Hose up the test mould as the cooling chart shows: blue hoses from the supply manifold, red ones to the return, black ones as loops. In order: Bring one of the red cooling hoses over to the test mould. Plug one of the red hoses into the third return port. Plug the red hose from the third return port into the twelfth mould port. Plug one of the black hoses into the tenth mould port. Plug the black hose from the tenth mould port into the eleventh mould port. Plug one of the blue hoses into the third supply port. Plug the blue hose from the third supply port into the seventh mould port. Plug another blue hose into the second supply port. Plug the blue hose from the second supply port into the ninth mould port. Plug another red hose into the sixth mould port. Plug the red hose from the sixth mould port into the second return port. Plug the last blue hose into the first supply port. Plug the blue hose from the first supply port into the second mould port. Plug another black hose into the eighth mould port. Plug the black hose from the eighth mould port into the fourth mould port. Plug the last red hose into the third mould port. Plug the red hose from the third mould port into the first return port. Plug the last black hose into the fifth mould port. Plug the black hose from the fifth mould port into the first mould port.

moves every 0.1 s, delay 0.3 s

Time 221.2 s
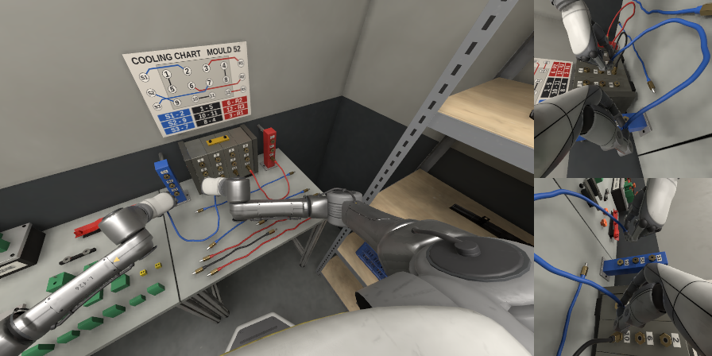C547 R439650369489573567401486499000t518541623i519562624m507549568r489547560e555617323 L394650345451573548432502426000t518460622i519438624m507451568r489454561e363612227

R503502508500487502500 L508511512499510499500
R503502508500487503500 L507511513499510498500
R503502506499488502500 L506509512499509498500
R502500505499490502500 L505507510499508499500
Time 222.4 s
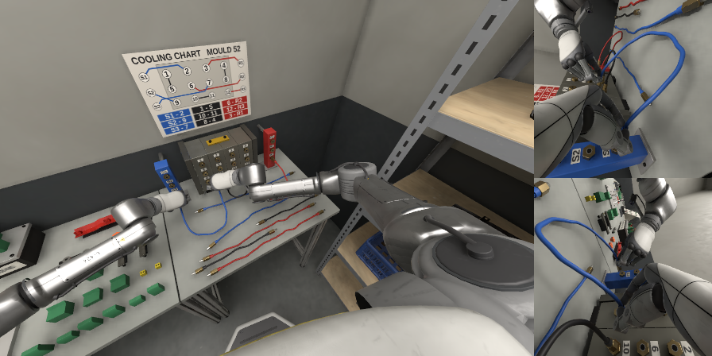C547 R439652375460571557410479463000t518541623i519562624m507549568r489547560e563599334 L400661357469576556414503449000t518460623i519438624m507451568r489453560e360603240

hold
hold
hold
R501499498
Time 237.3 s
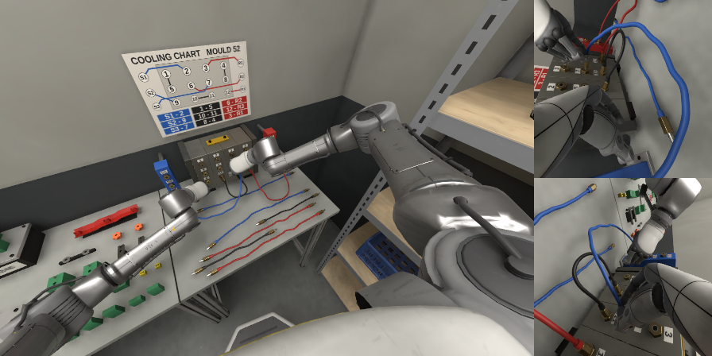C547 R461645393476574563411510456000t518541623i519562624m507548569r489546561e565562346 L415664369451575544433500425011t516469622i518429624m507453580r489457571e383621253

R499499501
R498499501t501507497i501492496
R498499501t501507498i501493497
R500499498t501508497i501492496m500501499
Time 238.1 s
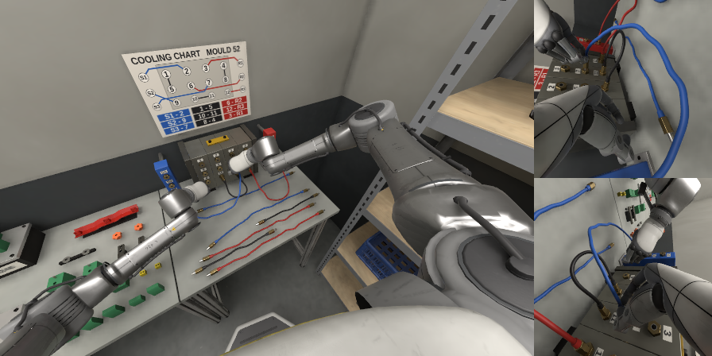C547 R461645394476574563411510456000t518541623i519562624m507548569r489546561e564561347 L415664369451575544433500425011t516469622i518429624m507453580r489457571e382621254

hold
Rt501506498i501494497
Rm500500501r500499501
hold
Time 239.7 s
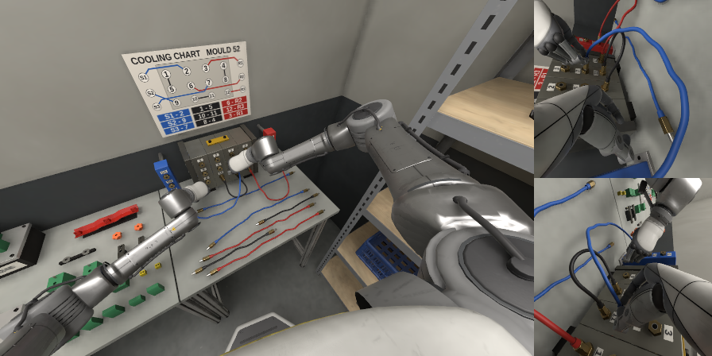C547 R460645395476574563411510455000t518541623i519562624m507548568r489547560e563561347 L415664369451575544433500425011t516469622i518429624m507453580r489457571e382621254

R498500504t503525488
R498500505t503525488
R498500505t503525488
R497500506t503525488
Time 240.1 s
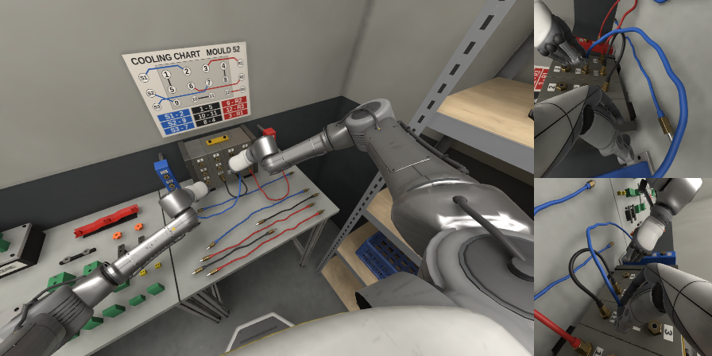C547 R460645396476574563411510455000t518541622i519561624m507548567r489547560e562561347 L415664369451575544433500425011t516469622i518429624m507453580r489457571e382621254

R497500506t503526488
R497500506t503526488
R497500506t503526488
R497500507t503525487
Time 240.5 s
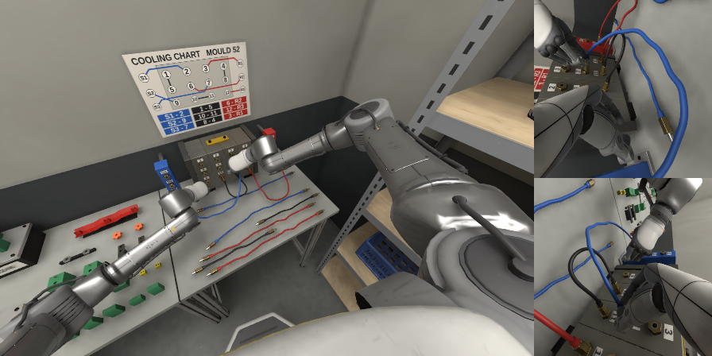C547 R459645397476574563411509455000t518541622i519561623m507548567r489547560e561561348 L415664370451575544433500425011t516469622i518429624m507453580r489457571e382621254

R496501508t503525487
R496501508t503525488
Rt503525488
Rt503525488
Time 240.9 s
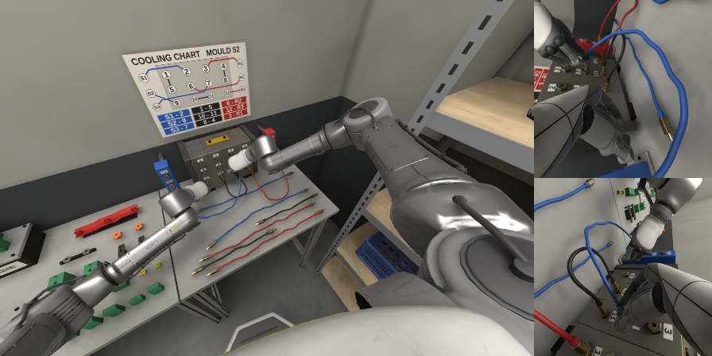C547 R459645397476574563411509455000t518541622i519561623m507548567r489547560e560560348 L415664370451575544433500425011t516469622i518429624m507453580r489457571e382621255

Rt503525488
Rt503525488
Rt503525488
Rt503525488
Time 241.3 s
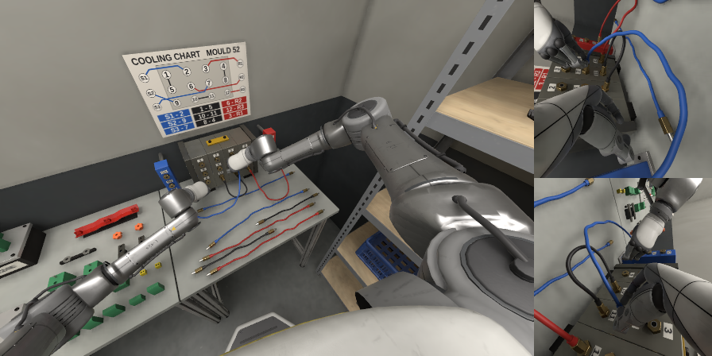C547 R458645398476574563411509455000t518541622i519561623m507548567r489547560e559560348 L415664370451575544433500425011t516469622i518429624m507453580r489457571e382621255

Rt503525488
R499500504t503525488
R500500502t503525488
R500500501t503525488
R501500500t503525488
R501500498t503525488
R501501497t503525488
R502501497t503525488
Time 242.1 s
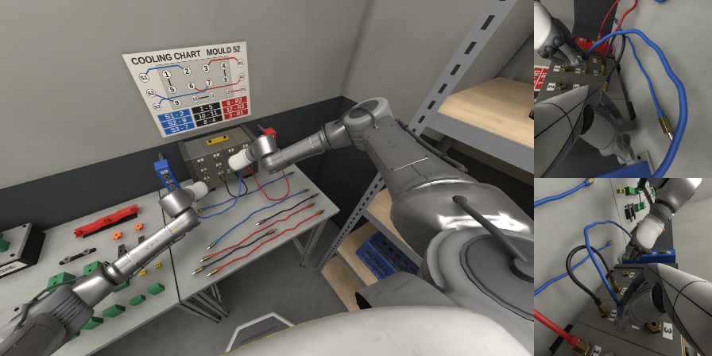C547 R459645397476574563411510455000t518541622i519561623m507548567r489547560e561560347 L415664369451575544433500425011t516469622i518429624m507453580r489457571e382621254

R502501496t503525487
Rt503525487
Rt503525487
Rt503525487
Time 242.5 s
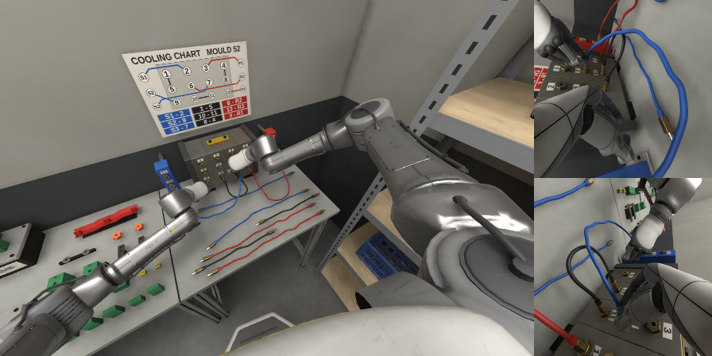C547 R459645396476574564411510456000t518541623i519561624m507548567r489547560e562561347 L415664369451575544433500425011t516469622i518429624m507453580r489457571e383621253

Rt503525487
Rt503525487
Rt503525487
Rt503525487
Rt503524488i505478487
R502501497t501512495i502489494
R501501498t500499500i500500499
Ri500501500
Rt500499500
R501501499t500499500i500502500
Rt500498500i500502500
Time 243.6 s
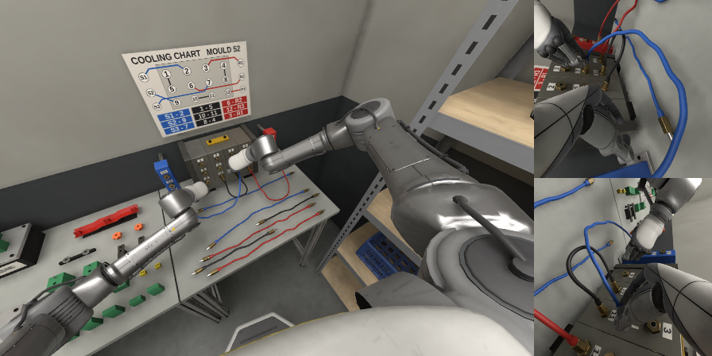C547 R459645396476574563411510456000t518541623i519561623m507548567r489547560e562560347 L415664369451575544433500425011t516469622i518429624m507453580r489457571e383621253

Rt499494500i499505500m500500501r500499501
Rt499490499i499509500m500499506r500498505
Rt499493499i499507500r500499506
Ri500503500m500500506r500499506
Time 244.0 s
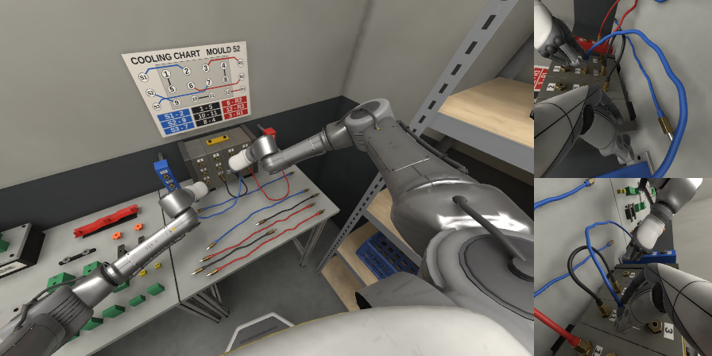C547 R459645396476574563411510456001t518539623i519564624m507548567r489547560e562561347 L415664369451575544433500425011t516469622i518429624m507453580r489457571e383621253

Ri500499500m500500506r500499506
R500497498m500500506 L500498498500498500500
R499495498r500499503 L501497497500495500500
R498492498m500500502 L502496496501491499500
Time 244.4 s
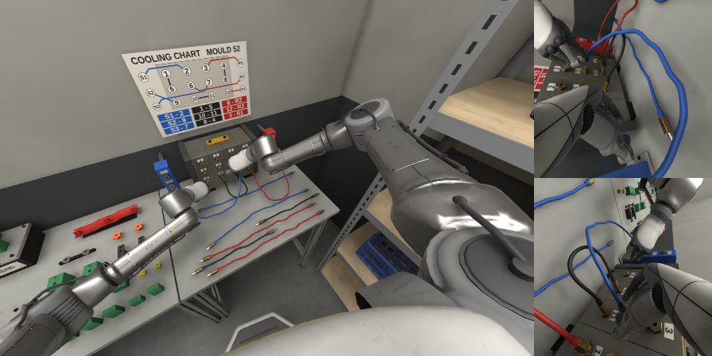C547 R460645396476574563411510456013t516531622i518571624m507548574r489545567e562561347 L415664369451575544433500425011t516469622i518429624m507453580r489457571e383621253

R497490497m500500501 L502496495501488499500
R497489497m500500501 L501495495501486499500
R497489496 L502495495500485499500
R497490496 L502495495500485499500
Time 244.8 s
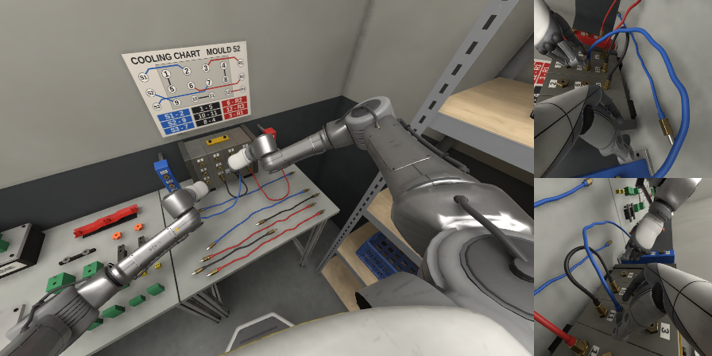C547 R459643396476574563411510456012t516531622i518571624m507547579r489544571e562560347 L416663368448576540440501420011t516469622i518429624m507453580r489457571e385623253

R497490496 L502495496501485500500
R497492497 L502497496501485500500
R498494498 L503499496501485500500
R499496498 L504501496500485500500
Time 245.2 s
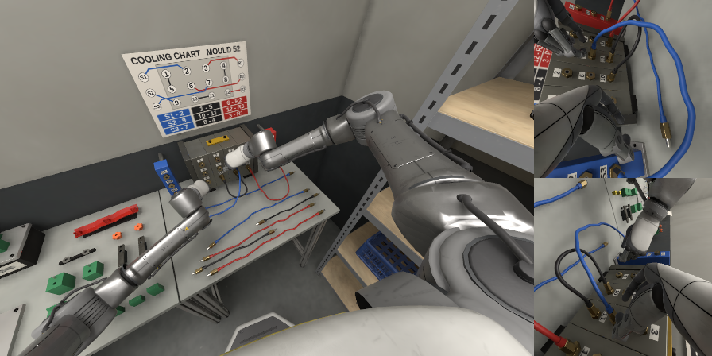C547 R457639395476574563411510456012t516531622i518571624m507547580r489543571e561556347 L416661366443577529458503409011t516469622i518429624m507453580r489457571e392627254

L505502497500485501500
L505503497500485501500
L505503497501485501500
L505503497501485500500
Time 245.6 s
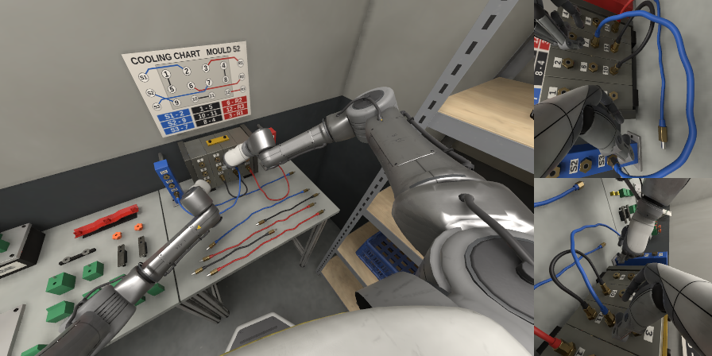C547 R457638395476574563411510456012t516531622i518571624m507547580r489543571e561554347 L417661364438577517478504402011t516469622i518429624m507453580r489457571e400631256

L505503498501485500500
L504503498501486500500
L504504497501486501500
L504504497500486501500e518496514
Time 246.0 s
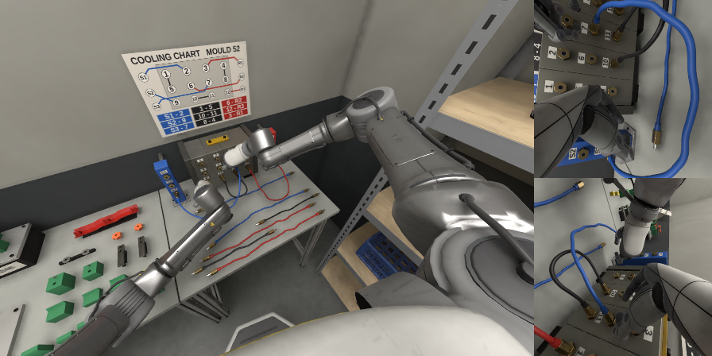C547 R457637395476574563411510456012t516531622i518571624m507547580r489543571e561554347 L419663363436577504500504400011t516469622i518429624m507453580r489457571e410632259

L505505498500486500500
L503509499501487500500
L502515498501489500500
L501517498500491500500
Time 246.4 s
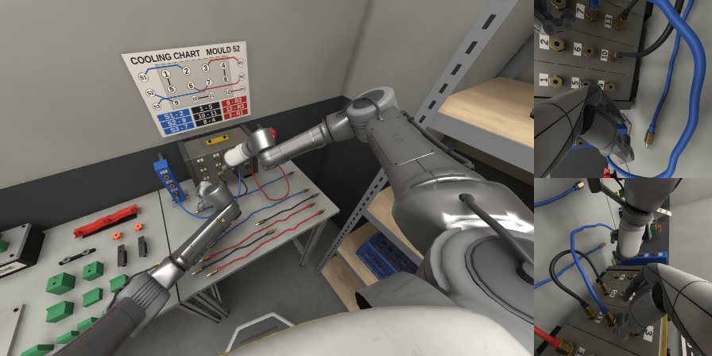C547 R457637395476574563411510456012t516531622i518571624m507547580r489543571e561554347 L421665362436576491520505402011t516469622i518429624m507453580r489457571e418632263

L501516498500493500500
L501514498500495500500
L501511498500496500500
L500507498
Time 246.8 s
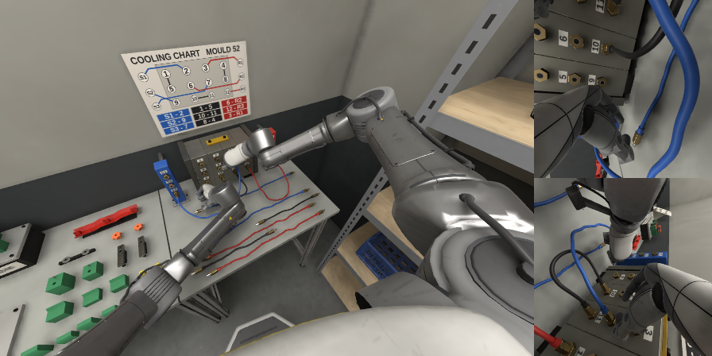C547 R457637395476574563411510456012t516531622i518571624m507547580r489543571e561554347 L422671362438577482535505406011t516469622i518429624m507453580r489457571e425631267

hold
hold
hold
hold
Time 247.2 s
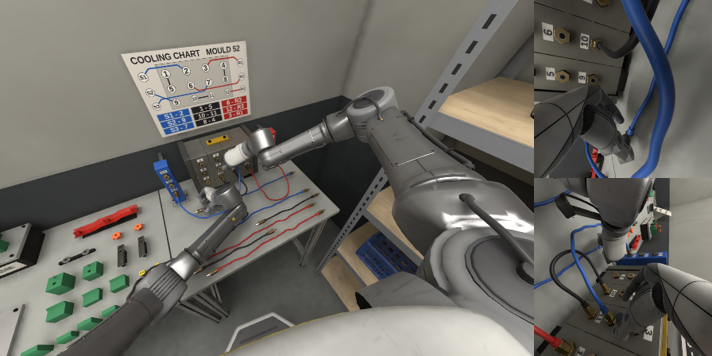C547 R457637395476574563411510456012t516531622i518571624m507547580r489543571e561554347 L423675362439576479539505408011t516469622i518429624m507453580r489457571e428631268

hold
L499500499
L499501499
L500503498
L501503498
L500503498
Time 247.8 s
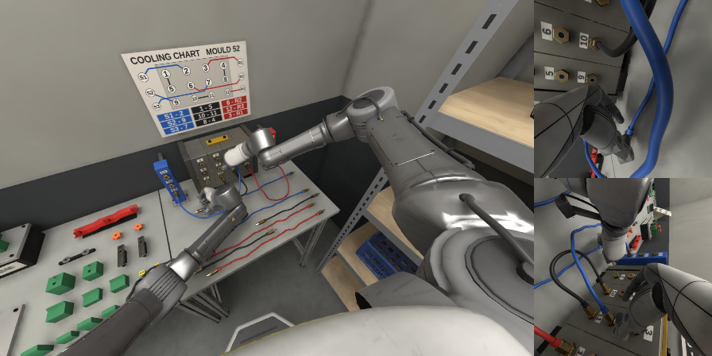C547 R457637395476574563411510456012t516531622i518571624m507547580r489543571e561554347 L422676362439577479539505408011t516469622i518429624m507453580r489457571e428631268

L500503499
L500503499
L500502499
L499502499
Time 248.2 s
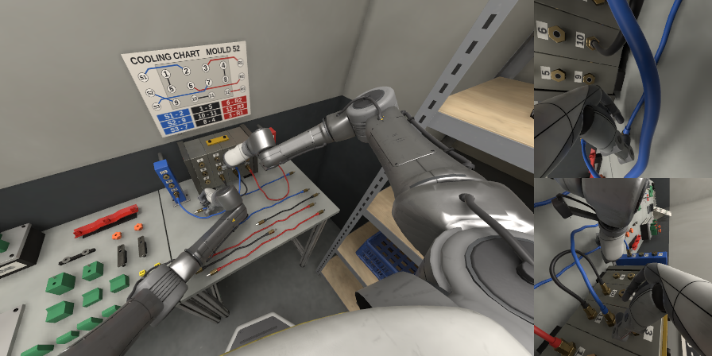C547 R457637395476574563411510456012t516531622i518571624m507547580r489543571e561554347 L423677361439577479539505408011t516469622i518429624m507453580r489457571e428631268

hold
L500501499
L500502498
L499499499
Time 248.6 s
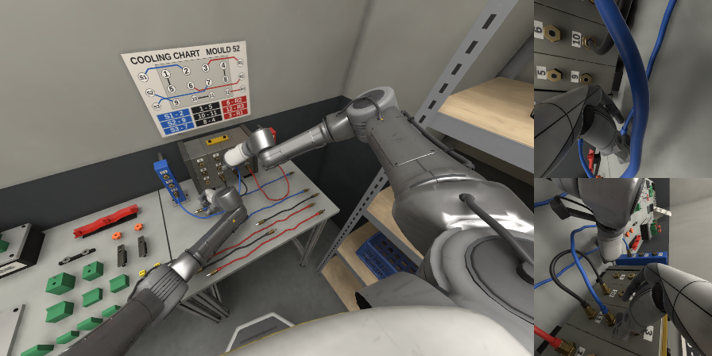C547 R457637395476574563411510456012t516531622i518571624m507547580r489543571e561554347 L423679362439576479539505408011t516469622i518429624m507453580r489457571e429631268

L500499499
hold
L500499498
hold
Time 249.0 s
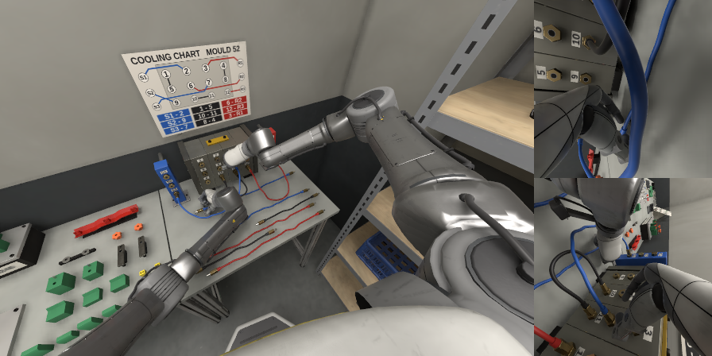C547 R457637395476574563411510456012t516531622i518571624m507547580r489543571e561554348 L423679362439577479539506408011t517469622i518429624m507453580r489457571e429631268

hold
L500499498t500499500i500502500
Lt501496500i501505500
Li501505500
L500499499t501496500i501505500
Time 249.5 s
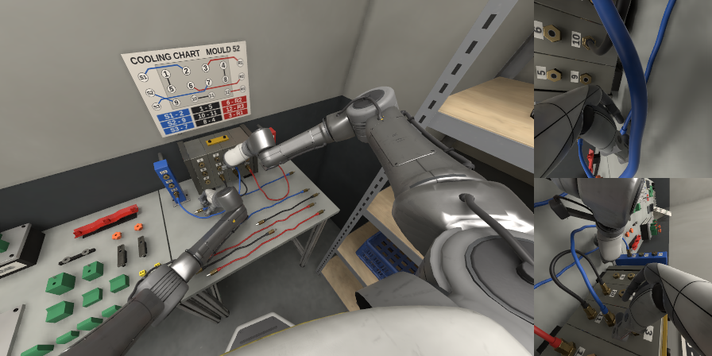C547 R457637395476574563411510456012t516531622i518571624m507547580r489543571e561554347 L423679362439577479539505408011t517469622i518429624m507453580r489457571e429631268

Lt501496500i501505500
Lt501496500i501505500
Lt500496501i500506500
Lt501496500i500506499
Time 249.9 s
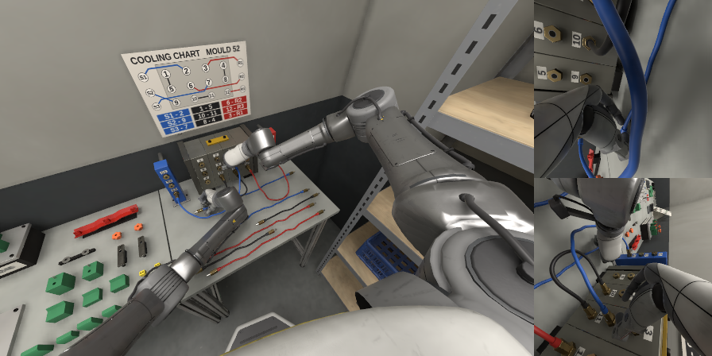C547 R457637395476574563411510456012t516531622i518571624m507547580r489543571e561554347 L423679362439577479539506408005t517465622i519434624m507453580r489457571e429631268

Lt500499500i500502499
Lt500494497i501505496m500500498r500500498
Lt501490496i502509495m500500496r500500497
Lt501491496r500500497
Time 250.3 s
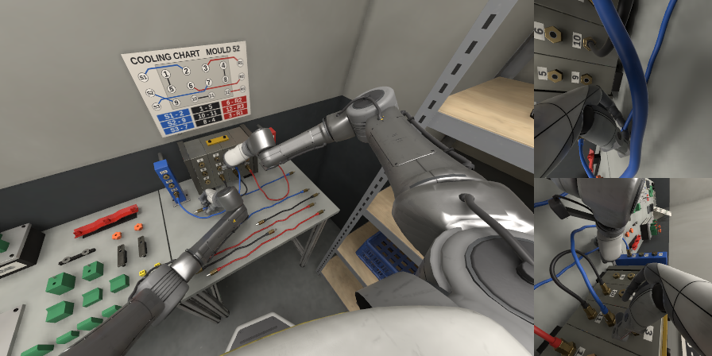C547 R457637395476574563411510456012t516531622i518571624m507547580r489543571e561554347 L423679362439577479539506408000t518461623i519438625m507453580r489457571e429631268

Lt501494498i501506498m500500497r500500497
Lt500495499i500504499m500500497r500500497
L499494498m500500497r500500497
L499488497i501505498m500500497r500500497
